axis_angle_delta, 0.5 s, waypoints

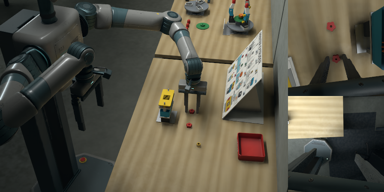R 397 -300 363, 0 0 -100, 0 -100 0, 128. L 612 231 19, 0 0 -100, -98 -19 0, 42. Base. Camera 1051 -1222 1333, -34 70 -63, 92 40 -5

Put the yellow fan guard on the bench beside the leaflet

right position: 0.0 0.0 0.0
left position: -0.5 -0.4 10.6
base: 0.0 0.0 0.0
